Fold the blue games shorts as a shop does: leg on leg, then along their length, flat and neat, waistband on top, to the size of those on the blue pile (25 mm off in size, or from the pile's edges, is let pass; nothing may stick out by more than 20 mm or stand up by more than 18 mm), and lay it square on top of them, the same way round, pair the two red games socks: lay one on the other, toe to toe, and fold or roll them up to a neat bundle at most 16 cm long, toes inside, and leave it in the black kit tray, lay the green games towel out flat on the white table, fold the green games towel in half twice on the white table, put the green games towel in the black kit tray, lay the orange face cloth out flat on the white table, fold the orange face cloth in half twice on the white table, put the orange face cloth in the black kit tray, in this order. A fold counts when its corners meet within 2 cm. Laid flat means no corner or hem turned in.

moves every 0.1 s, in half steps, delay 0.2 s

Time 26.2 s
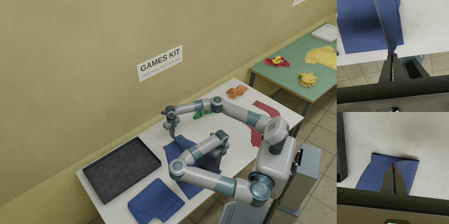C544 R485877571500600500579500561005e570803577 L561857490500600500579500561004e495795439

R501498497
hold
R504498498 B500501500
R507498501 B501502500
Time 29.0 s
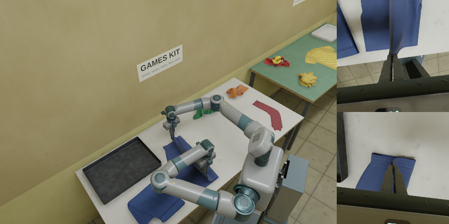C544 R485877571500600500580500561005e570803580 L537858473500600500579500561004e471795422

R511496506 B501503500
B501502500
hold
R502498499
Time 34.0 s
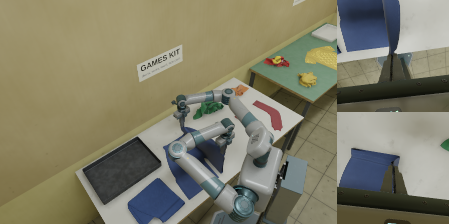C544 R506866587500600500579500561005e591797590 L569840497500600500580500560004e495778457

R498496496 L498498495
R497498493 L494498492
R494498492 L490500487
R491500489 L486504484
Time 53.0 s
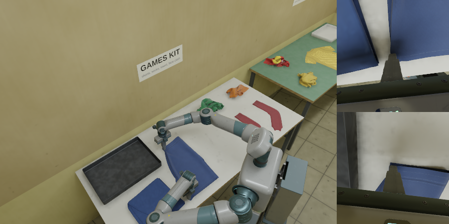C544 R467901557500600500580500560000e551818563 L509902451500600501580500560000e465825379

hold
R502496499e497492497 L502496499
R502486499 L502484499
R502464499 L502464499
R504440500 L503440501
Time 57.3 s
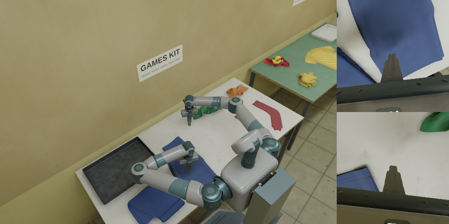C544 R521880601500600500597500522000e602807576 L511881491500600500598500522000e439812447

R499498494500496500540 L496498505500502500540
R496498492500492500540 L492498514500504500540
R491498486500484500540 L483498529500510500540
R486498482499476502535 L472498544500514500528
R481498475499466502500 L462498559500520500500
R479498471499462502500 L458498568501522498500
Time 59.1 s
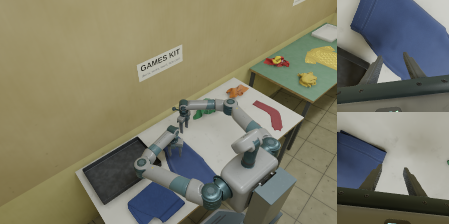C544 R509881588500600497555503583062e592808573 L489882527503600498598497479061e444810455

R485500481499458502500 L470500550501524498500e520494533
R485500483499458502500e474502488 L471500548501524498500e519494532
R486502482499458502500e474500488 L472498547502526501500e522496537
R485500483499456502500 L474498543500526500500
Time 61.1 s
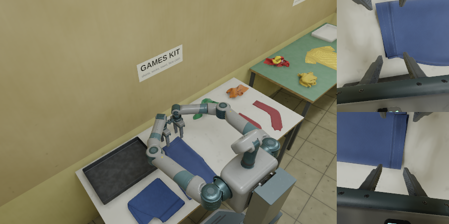C544 R498884578504600494441507580062e579809566 L471884558505600494561492421061e460811477

R494520501 L495526506
R496522502498500499500 L498528506
R495524504 L499530504500500500500
R495524504 L500532503e519516517
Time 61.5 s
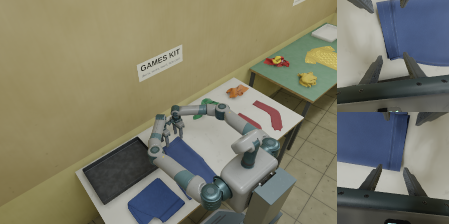C544 R497888579505600494440507579062e577812565 L470888560505600494560492421061e463814479

R495524504 L499530502
R495520504 L502526501500500500500
R498514503 L501520498
R499508502 L503512500500500500500
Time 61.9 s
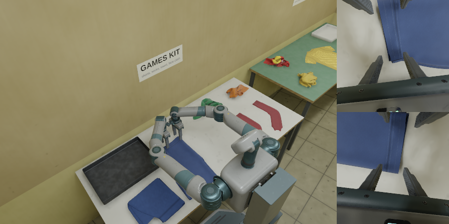C544 R496892580505600493440509579062e575814563 L469893560505600493560492421061e464815480

R500504500500500500500 L501506498
hold
hold
hold
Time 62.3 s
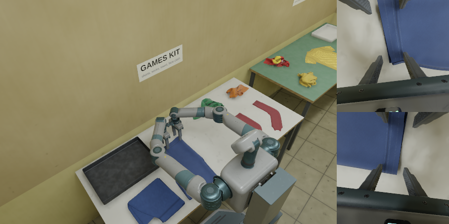C544 R495894580505600493440509579062e573815562 L469897561505600493560491421061e465817480

hold
hold
R504498498 L502496497
hold
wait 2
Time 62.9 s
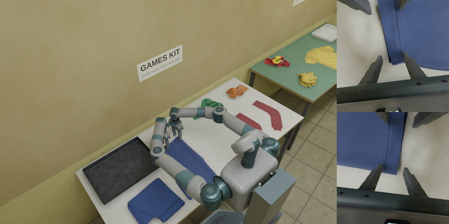C544 R495894580505600493440509579062e574815562 L469897561505600493560491421061e465817480

R504508498502500501500 L502506497
R504520498503500502500 L502514497502500501500
R504530498503500502500 L502520497503500502500
R504532498503500502500 L502522497505500504500
R504532498503500502500 L502524497505500504500
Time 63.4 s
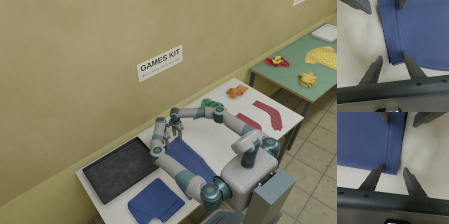C544 R495896580505600494440508579062e575817563 L470898561505600494560492421061e465818480

R504530498505500504500 L502522497
R504522498 L502514497503500502500
hold
hold
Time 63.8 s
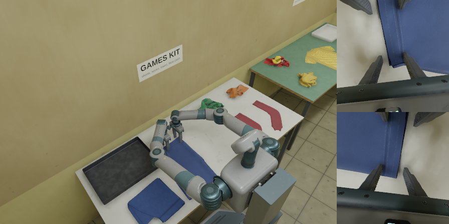C544 R496902580503600496440505580062e576820563 L470902561503600496560495420061e464820479

hold
R503508500498500499476 L501506498498500499477
L501504498497500498500
R503508500498500499500
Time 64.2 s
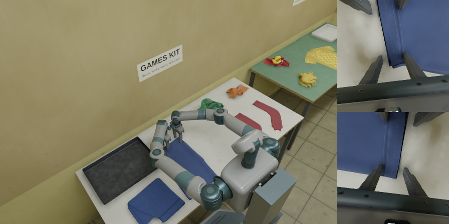C544 R496901580503600496440505580062e575820563 L470902560503600497560495420061e464820479

hold
hold
hold
hold
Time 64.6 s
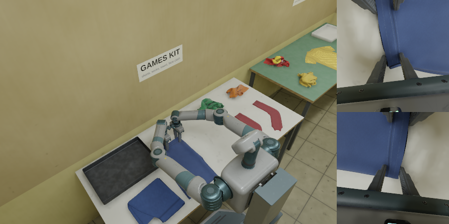C544 R496901580504600494440507580039e574820562 L470902560504600495560493421039e465821479

hold
R502506501503500500490 L500504500500500500490
R502506501501500498490 L500504500500500500490
R502506501500500500490 L500504500500500500490
R502506501500500500490 L500504497500500500490
R502506501502500501490 L500504497500500500490
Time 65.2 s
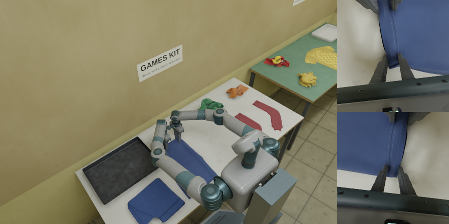C544 R496901580505600494440508579024e574820562 L470902560505600495560493421030e466821480

R502506501502500501490 L500504497500500500490
R502508501502500501493 L500506497499500502494
R502508501502500501493 L500506497499500502494
hold
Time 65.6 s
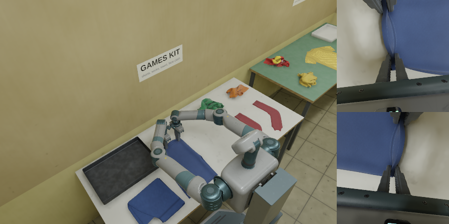C544 R496901580504600494440507579013e574820562 L470901561505600495560493420012e465820480

hold
R503508500501500498500
hold
hold
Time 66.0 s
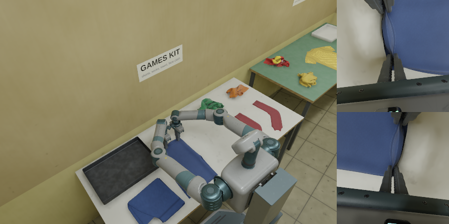C544 R496901580504600494440507579007e574820562 L470901561505600494560493420007e466820480

hold
R505502496 L499504494
R508496493498500499500 L502496491500500500500
R511484488497500498500 L505484486498500499500
R515470484495500496500 L509472482497500498500
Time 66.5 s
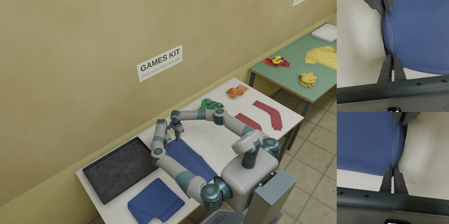C544 R496901580504600494440507580007e574820562 L470901560505600494560493420007e466820480

R517458481495500496500 L514460478495500496490
R520452477495500496500e508474509 L518452476494500495500
R520452477495500496500 L518450476e493476500
R517456478495500496500 L518456476494500495500e496476499
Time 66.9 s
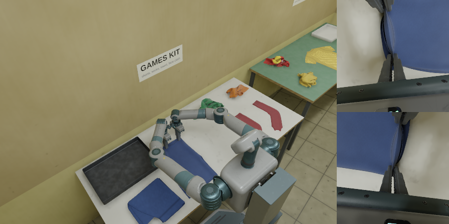C544 R497898578506600492440510579006e576818564 L471898558506600493560491421005e463819478

R515466481495500496500 L512464481
R511474486 L508474486
L506484492
L504492495
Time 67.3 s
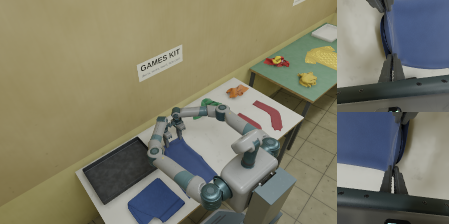C544 R500890574508599490440513579006e579813566 L474890555508599490560487421004e461814476

R504496498500500497500
hold
hold
R501498498
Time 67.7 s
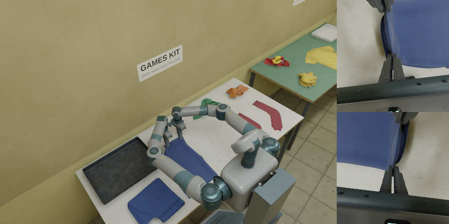C544 R501889574508599489440514579006e579813566 L475889554509599489560486421004e460813476

hold
R502496497 L504496495
R505494494502500501500 L506492492
R510486487 L510486487
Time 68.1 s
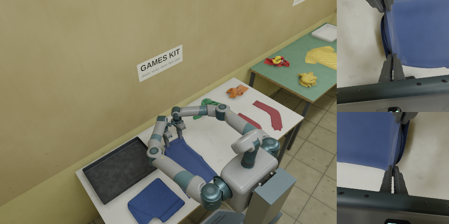C544 R501889574509599489440514579006e578813566 L475889554509599489560486421004e460813476

R517478481503500502500 L516478479503500502500
R523470470505500504500 L522470471
R528464463505500504500 L528462463505500504500
R530458460505500504500 L529458459505500504500
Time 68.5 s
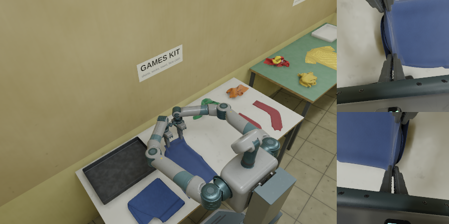C544 R502886572508599490440512579006e581812567 L476887552508599490560488421004e459813475

R532456461505500504500 L532458459505500504500
R530456460506500505500 L532458459505500504500
R532458461506500505500 L532456459505500504500e480476477
R532458459505500504500 L532456459505500504500e481474478
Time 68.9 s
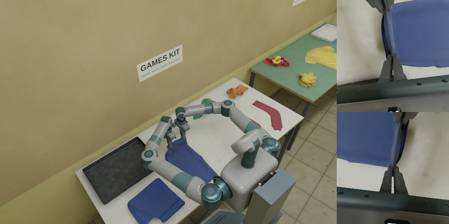C544 R507880566505600494440508580006e588809571 L481880546505600494560492421004e453809469

R532456459505500504500 L532456459505500504500e483470479
R530458460505500504500e526474509 L530460460505500504500e485476481
R528462466505500504500 L527460465505500504500e488480483
R523470470 L523468470505500504500
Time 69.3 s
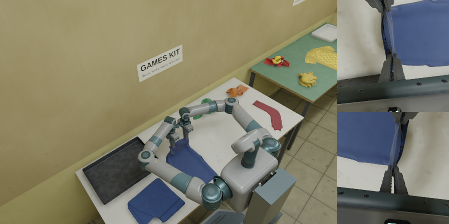C544 R513872558502600498440502580006e595803574 L486872538502600498560497420004e448803463

R517478478502500501500 L517476478
R511486486 L509486484
hold
hold
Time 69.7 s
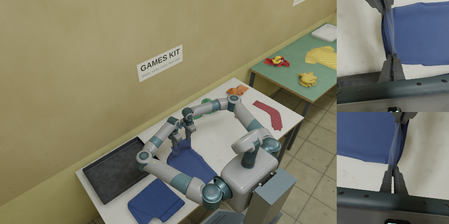C544 R515868555500600500440500580006e598801575 L489868535500600500560500420004e447801461

hold
B499500500
B492500500
B480500500
B466500500
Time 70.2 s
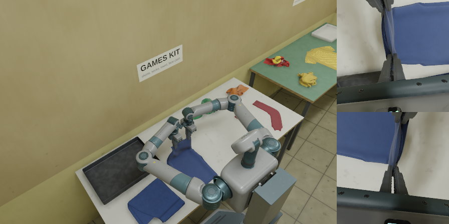C544 R516868554500600500440500580006e599800574 L490868534501600500560499420004e447801459

B454500500
B446500501
B442500501
B441500500
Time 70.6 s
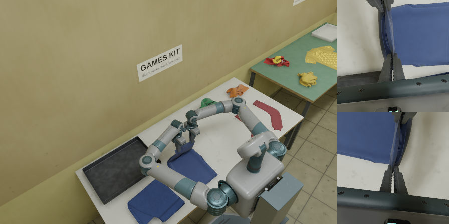C544 R524868544501600500440501580006e607800564 L498868523501600500561499420004e454801449

B445500500
B452500501
B462500501
B475500500
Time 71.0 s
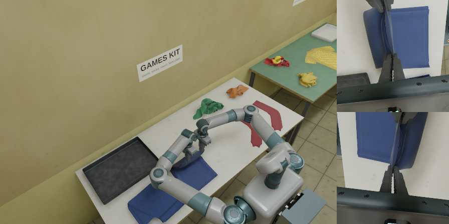C544 R539867523500600500440500580006e621800544 L513867502500600500561500420004e470801429

B489500500
hold
hold
hold
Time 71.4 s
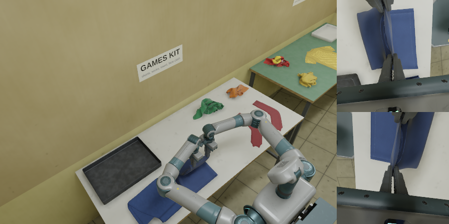C544 R546867513500600500440500580006e628800534 L520867493500600500561500421004e477801420

hold
hold
L502496497
hold
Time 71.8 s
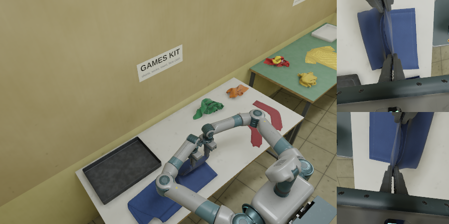C544 R546868514500600500440500580006e628800534 L520868494501600500561500421004e477801420

hold
hold
hold
hold
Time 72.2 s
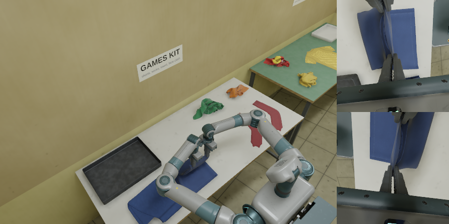C544 R546868514500600500440500580006e628800534 L520868493501600500561500421004e477801420

R504500495502500501500 L504502495502500501500
R508506493503500502500 L506506492503500502500
R514514485508500506500 L514514485508500506500
R520520477511500509500 L521520479511500509500
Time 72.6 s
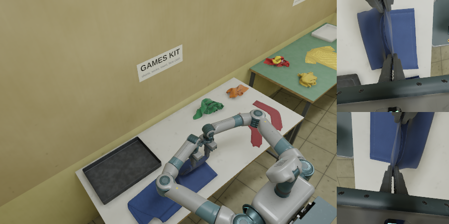C544 R546868513500600500440500580006e628800534 L520868493500600500561500421004e477801419

R526528472514500511500 L526526472514500511500
R530532470516500512500 L529530469516500512500
R530534468517500513500 L530534468517500513500
R530534468517500513500 L530536468517500513500
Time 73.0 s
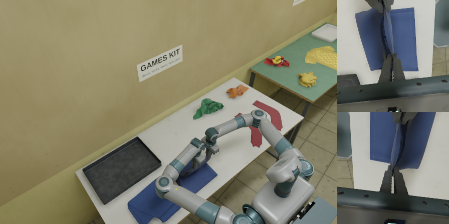C544 R549872510495600507440491579006e632803536 L523872490495600507560508421004e475804417

R530536468517500513500 L532536469517500513500
R530536468517500513500 L529536469517500513500
R530534468517500513500 L529534469519500515500
R529534469517500513500 L529534469519500515500
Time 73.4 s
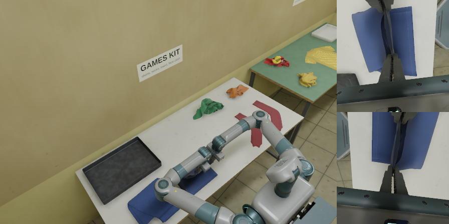C544 R554878505487598518441478578006e635806536 L528878485487598517559521422004e475808416

R528532471517500513500 L529534469519500515500
R528534471517500513500 L528534471516500515500
R526532472517500513500 L528534471516500515500
R526532472519500515500 L526532472519500515500
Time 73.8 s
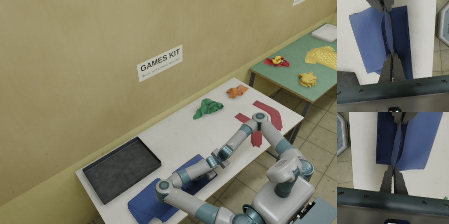C544 R558884500480594526443467575006e636810536 L532884480480594527557533425004e475812416

R526532472519500515500 L526532472519500515500
R525532471519500515500 L525530474519500515500
R522528474516500512500e484540488 L524528475517500513500
R520524477514500511500e484536488 L520524477516500512500
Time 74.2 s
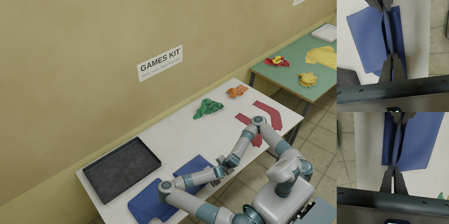C544 R562889496473589536446454571007e635818535 L536890476472589536554546429004e478819419

R515518484511500509500 L516518482511500509500
R510512487508500506500 L510512487508500506500
R505506494
R504502495
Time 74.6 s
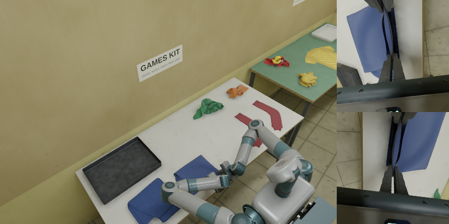C544 R565894492467583544450445566007e632824533 L540894472466583544550556434004e482826422

hold
hold
hold
hold
